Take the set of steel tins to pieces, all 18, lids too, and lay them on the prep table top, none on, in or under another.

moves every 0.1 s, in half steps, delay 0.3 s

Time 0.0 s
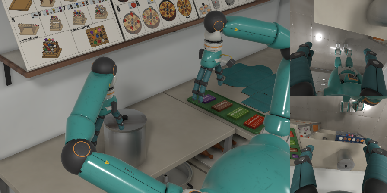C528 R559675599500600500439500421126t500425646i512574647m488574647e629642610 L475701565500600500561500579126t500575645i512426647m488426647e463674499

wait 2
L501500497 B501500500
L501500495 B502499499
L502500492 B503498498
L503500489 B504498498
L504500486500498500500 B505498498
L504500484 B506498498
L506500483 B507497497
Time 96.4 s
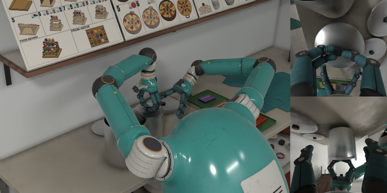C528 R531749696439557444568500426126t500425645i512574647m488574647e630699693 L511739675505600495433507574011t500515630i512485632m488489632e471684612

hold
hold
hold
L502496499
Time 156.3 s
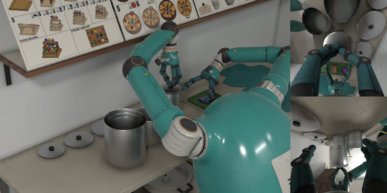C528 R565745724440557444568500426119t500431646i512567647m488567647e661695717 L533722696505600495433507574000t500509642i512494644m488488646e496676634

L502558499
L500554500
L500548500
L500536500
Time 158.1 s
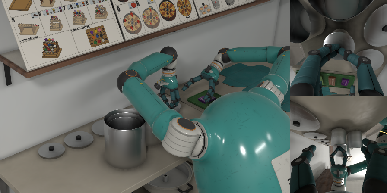C528 R564745724440557444568500426119t500431646i512567647m488567647e661695717 L533746696505600495433507574000t500509642i512494644m488488646e492688635

L500498500
hold
hold
hold
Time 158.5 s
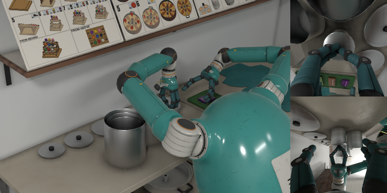C528 R565745724440557444568500426119t500431646i512567647m488567647e661695717 L533747696505600495433506574000t500509642i512494644m488488646e491689635

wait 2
R499500498t500501500
R494504494t500503500i500499500m500499500
R486510488t500509502i500493502m500494502 L500500500
R474518480t500502500i500499500m500499500
R466524474t500508502i500493502m500493502
R461530470t500498499i500500499m500500499
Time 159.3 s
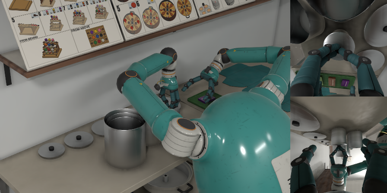C528 R563746723440557444568500426114t500435646i512566647m488566647e661696717 L533747696505600495433506574000t500509642i512494644m488488646e491689635

R459530466t500502500i500497500m500498500
R458532464t500510501i500492501m500493501
R457532463t500501500i500500499m500500499
R455532464t500495499i500503499m500502499
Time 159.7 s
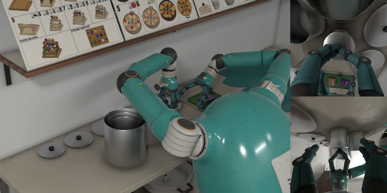C528 R555752716440557444568500427108t500438647i512562648m488563648e657701720 L533747696505600495433506574000t500509642i512494644m488488646e491689634

R455528464
R454524462i500504499
R455520459t500498499
R459516462
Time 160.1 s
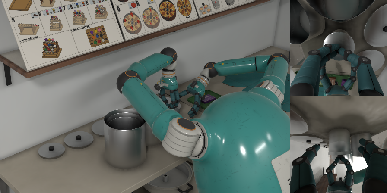C528 R545759708440557444568499427108t500437646i512562647m488562647e651708722 L533747696505600495433506574000t500509642i512494644m488488646e491689635

R464512466
R472510472
R479506480
R489502490
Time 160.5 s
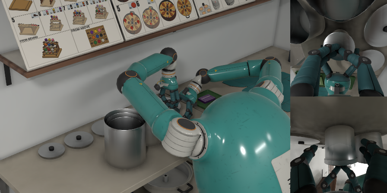C528 R536762700440557444568500427111t500435646i512564647m488563647e644712725 L533747696505600495433506574000t500509642i512494644m488488646e491689635

hold
hold
hold
Rt500506500i500495500m500496500
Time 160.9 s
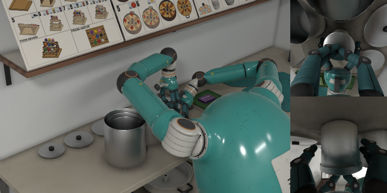C528 R533763697440557444568500426111t500435646i512564647m488563647e641713725 L533747696505600495433506574000t500509642i512494644m488488646e491689635

hold
Ri500495500
Ri500495500m500496500
Rt500501500i500495500m500496500
Rt500502500i500495500m500496500
Rt500503500i500495500m500496500
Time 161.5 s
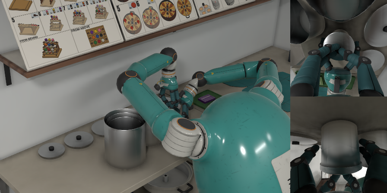C528 R533763697440557444568500426101t500441646i512558646m488559647e642713725 L533747696505600495433506574000t500509642i512494644m488488646e491689634

Rt500503500i500494500m500496500
Rt500503500i500499500m500496500
Rt500503500m500496500
Rt500503500m500496500 L500500500
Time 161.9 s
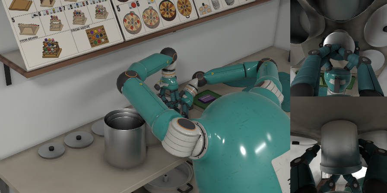C528 R533763697440557444568500426094t500443646i512554646m488555647e642713725 L533747696505600495433506574000t500509642i512494644m488488646e491689635

Rt500504500m500495500
Rm500501500
Rt500503500m500501500
Rt500503500
hold
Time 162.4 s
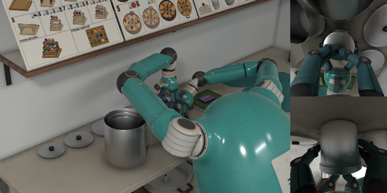C528 R533763697440557444568500426088t500447645i512554646m488552647e642713725 L533747696505600496433506574000t500509642i512494644m488488646e491689635

Rt500502500
Rt500502500
Rt500501500i500496500m500497500
Rt500510500i500489501m500490500
Rt500519499i500482500m500483500
Rt500522498i500481500m500482500
Rt500522498i500481500m500482500
Rt500522497
Ri500481499
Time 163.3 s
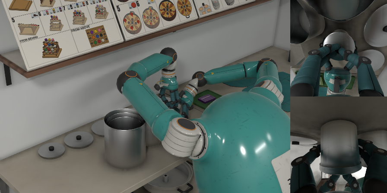C528 R533763697440557444568500426082t500452646i512551647m488550647e642713725 L533747696505600496433506574000t500509642i512494644m488488646e491689634

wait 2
L500498500
L500496500
L500492500
L500490500
L500488500
L500486500
L500486500
L500494500
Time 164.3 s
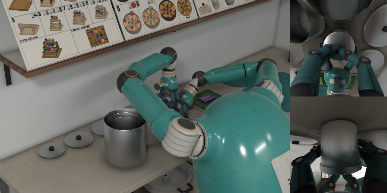C528 R533763697440557444568500426081t500453645i512552646m488551647e642713725 L532746696504600495433506574000t500509642i512494644m488488646e491688635

L500494500
L500492500
L500492500
L500492500
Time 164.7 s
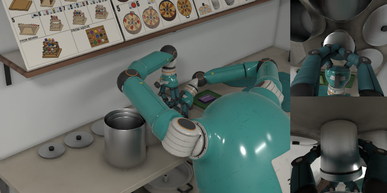C528 R533763697440557444568500426081t500453645i512551646m488550647e642713725 L533744696505600495433506574000t500509642i512494644m488488646e492687634

L500494500
L500496500
hold
hold
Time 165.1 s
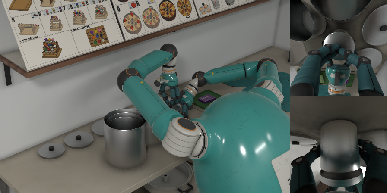C528 R533763697440557444568500426081t500452645i512551646m488550647e642713725 L533742696505600495433506574000t500509642i512494644m488488646e492686634

hold
Rt500511499i500490500m500491500 L501486497
Rt500501500i500500501m500500501 L500466493t500485493i500510495m500516493
Rt500498500i500502500m500502500 L502442487t500488494i500508496m500514494
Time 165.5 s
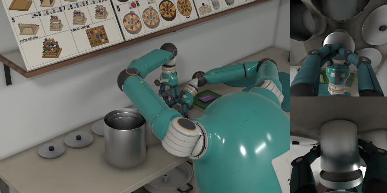C528 R533763697440557444568500426081t500452645i512551646m488550647e642713725 L533742696505600495433507574000t500509642i512494644m488488646e492686634

Rt500498500i500503500m500503500 L501428486
Rt500497500i500503500m500503500 L495418480
R501500502t500491500i500507500m500507500 L486416469
R507498508t500491500i500505500m500505500 L464436451
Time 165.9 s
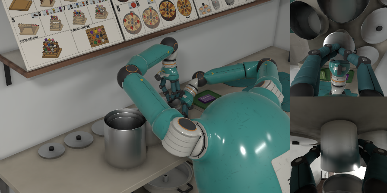C528 R533763697440557444568500426086t500450645i512554647m488553647e642713725 L533731694505600496433506574000t500509643i512495644m488488646e492680633

R515494514i500502500 L445466438
R525490522e520480495 L433488430t500486493i500509496m500515494
R533488529 L431496430t500484491i500511494m500517492
R539484535 L430500428t500482489i500513493m500519491
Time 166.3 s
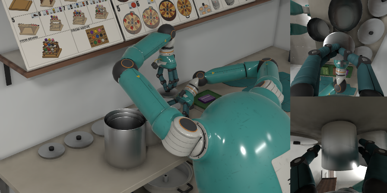C528 R535762699440557444568500426100t500442645i512559647m488558647e643713725 L526717684504600496433506574000t500509643i512495644m488488646e484674624

R545486536 L432502429t500480488i500514492m500520490
R550484533 L432500429
R554484524 L432498431
R558486512503500498500 L431498430t500482490i500512493m500518491
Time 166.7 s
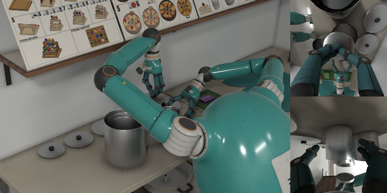C528 R543759706440557444568500426100t500441645i512558647m488558647e650708723 L510717668505600496433506574000t500509643i512495644m488488646e470674608

R560492499 L431498430t500485492i500510495m500516493
R559494490502498496500 L428500429t500488494i500508496m500514494
R557496487504498495500 L429500431497502499500
R558496484504500495500 L429500431e487504415
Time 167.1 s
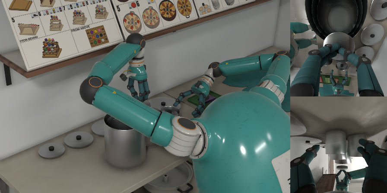C528 R556756709440559446567501426100t500441645i512558647m488558647e659700718 L495717653505600496433506574000t500509643i512495644m488488646e461677590

R558496484502500496500 L431500430498500501500
R555496484502500496500 L431498430
R548496488 L431498430
R538500489501498497500 L430500428
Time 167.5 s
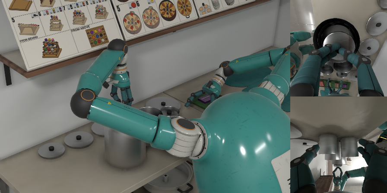C528 R569756706442562447568500426100t500441645i512558647m488558647e667690712 L480717637505600495433507574000t500509643i512495644m488488646e458678571

R526500494501498497500 L431504430
R514500496 L433518437e510504434
L436538450
L447562478t500486493i500509496
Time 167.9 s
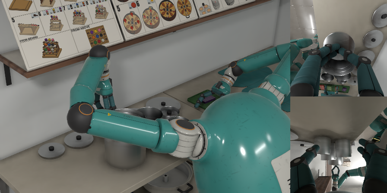C528 R577755704443564448568500427100t500441645i512558647m488558647e670682707 L465717622505600495433507574000t500509643i512495644m488488646e458680553

L463584504t500485492i500510495m500515493
L473590521t500482490i500512494m500517492
L477590528t500480488i500514492m500519490
L477582539
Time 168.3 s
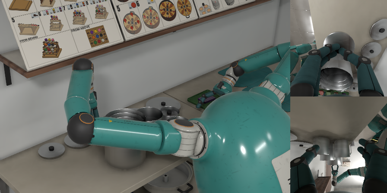C528 R578755704444564448568500427100t500441645i512558647m488558647e670681707 L453730616505600495433507574000t500509643i512495644m488488646e459683546

L471572554500500500500e485524553
L469558569m500520490
L469544581i500508496
L477544567
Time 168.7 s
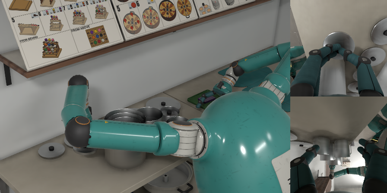C528 R578755704444564448568500427100t500441645i512558647m488558647e670681707 L448748624505600494433508574000t500507642i512500641m488487646e456690554

L484554547
L491550524t500483490
L497540506
L500522500t500485491i500506497m500519491
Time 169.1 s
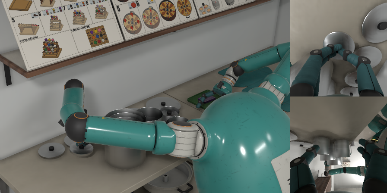C528 R578755704444564448568500427100t500441645i512558647m488558647e670681706 L442759638505600494433508574000t500507642i512501641m488487647e454696569

L500508500t500490495i500501499m500515493
Lt500496498i500497501m500510496
hold
Lt500496498i500498501
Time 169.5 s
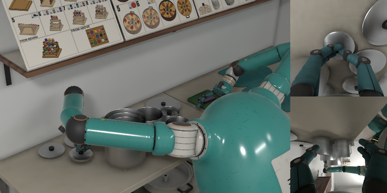C528 R578755704444564448568500427100t500441645i512558647m488558647e670681706 L442765639505600494433508574000t500507642i512500642m488487647e454698570

L500502500
L500506500
L500508500t500494497i500501500m500510496
L500508500t500492496i500503499m500512495
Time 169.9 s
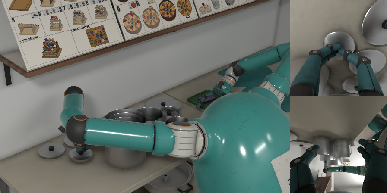C528 R578755704444564448568500427100t500441645i512558647m488558647e670681707 L442765639505600494433507574000t500508642i512498642m488487646e454698570

L502508499t500489494i500505498m500514493
L502508499t500491496i500502499m500512495
L500508500t500496498i500498501m500509497
L500500500t500494497i500499500m500510496
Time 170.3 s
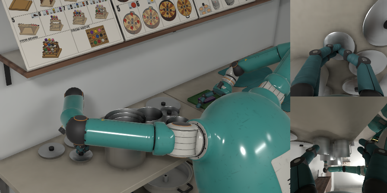C528 R578755704444564448568500427100t500441645i512558647m488558647e670681707 L442766639505600494433507574000t500508642i512499642m488488646e454699570

Lt500493497i500501500m500511496
hold
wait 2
Lt500493496m500511495
Li500500499
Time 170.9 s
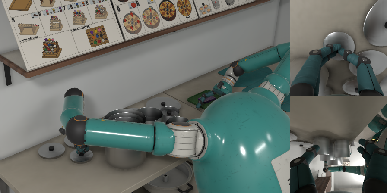C528 R578755704444564448568500427100t500441645i512558647m488558647e670681707 L442767639505600494433507574000t500508643i512499643m488488646e454699570

Lt500499499i500495501m500506497
Lt500508501i500487503m500498499
Lt500513503i500482504m500492500
Lt500514503i500482504m500491501
Lt500512503i500489502
Lt500505501i500496501
Lt500501500m500499500
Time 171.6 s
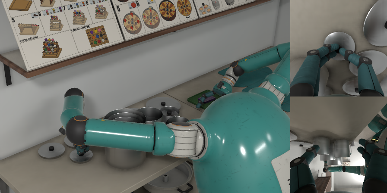C528 R578755704444564448568500427100t500441645i512558647m488558647e670681707 L442767639505600494433507574013t500516644i512486645m488484646e454699570

Lt500499500
hold
L500498500t500499500
L500490500
L500478500
L500466500
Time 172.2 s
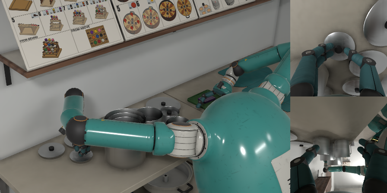C528 R578755704444564448568500427100t500441645i512558647m488558647e670681707 L442767639505600494433508574026t500522646i512479647m488480647e454699570

L500462500
L500476500
hold
hold
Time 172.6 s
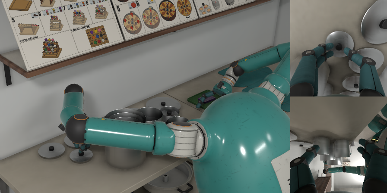C528 R578755704444564448568500427100t500441645i512558647m488558647e670681707 L442760639505600494433507574025t500522646i512479647m488480646e454697569

L506492487
L512480470
L516468453
L520458444
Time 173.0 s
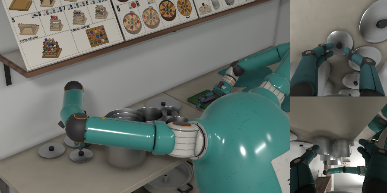C528 R578755704444564448568500427100t500441645i512558647m488558647e670681707 L442759638505600494433508574025t500522646i512480647m488480646e454696568

L527444440
L533432441500500500500
L535422454
L537416469
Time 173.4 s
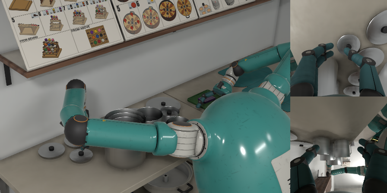C528 R578755704444564448568500427100t500441645i512558647m488558647e670681707 L447750627505600495433507574025t500522646i512480647m488480646e455691556

L541412483
L544412492
L554424512e503472521
L565442531
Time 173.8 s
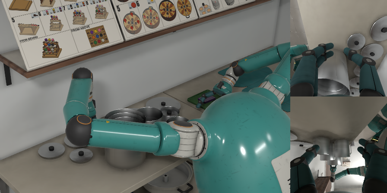C528 R578755704444564448568500427100t500441645i512558647m488558647e670681707 L455731619504600495433506574025t500522646i512480647m488480646e458685549

L571466553
L572486567
L572498571
L573500573
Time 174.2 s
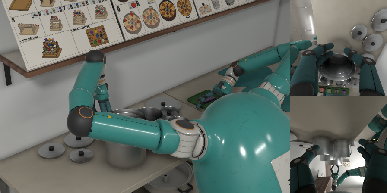C528 R578755704444564448568500427100t500441645i512558647m488558647e670682706 L469718626504600495433507574025t500522646i512480647m488480646e458680557

L572500571
L572502571
L570502572e519488587
L570500572
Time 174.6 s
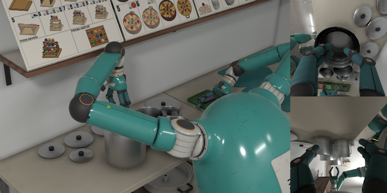C528 R578755704444564448568500427100t500441645i512558647m488558647e670682706 L484718641504600494433507574025t500522646i512480647m488480646e458679576

L570500572
L570504572
L573498573
L572498571
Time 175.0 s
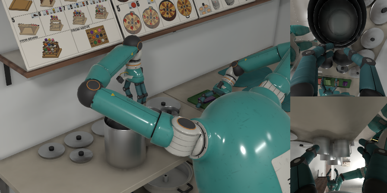C528 R578755704444564447568500427100t500441645i512558647m488558647e670681707 L500718657504600494433507574025t500522646i512480647m488480646e463677596

L571500569
L570502572
L566512573
L562526570
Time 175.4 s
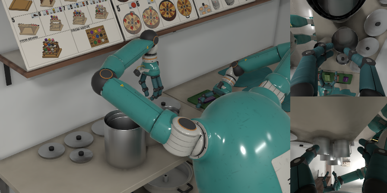C528 R578755704444564448568500427100t500441645i512558647m488558647e670681707 L516718673504600494433507574025t500522646i512480647m488480646e474676614

L551548563
L537566555
L524574544
L513572534
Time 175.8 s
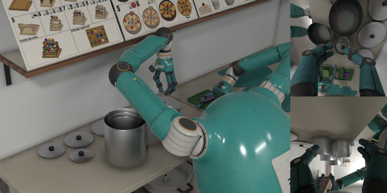C528 R578755704444564448568500427100t500441645i512558647m488558647e670681707 L529724688504600494433507574025t500522646i512480647m488480646e488678629

L507558524
L507542517
L505520509
L502506503
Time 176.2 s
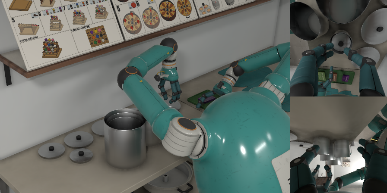C528 R578755704444564448568500427100t500441645i512558647m488558647e670681707 L533739696505600494433507574025t500522646i512480647m488480646e493686635

L500500500
hold
hold
hold
L499506498
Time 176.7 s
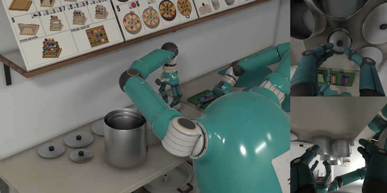C528 R578755704444564448568500427100t500441645i512558647m488558647e670681707 L534742697504600495433507574025t500522646i512480647m488480646e493688636

L496514498
L496522498
L496528498
L496532498
L496530498e495508499
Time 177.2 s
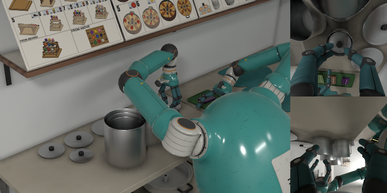C528 R578755704444564448568500427100t500441645i512558647m488558647e670681707 L533744696504600494433507574025t500522646i512480647m488480646e492689635

L497524499
L500516500
L501508502
hold
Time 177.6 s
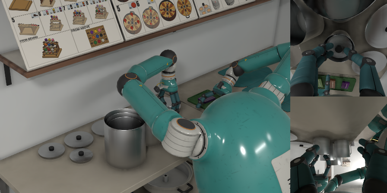C528 R578755704444564448568500427100t500441645i512558647m488558647e670682706 L532751696505600494433507574025t500522646i512480647m488480646e491692635

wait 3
L501502502
L502504503
hold
hold
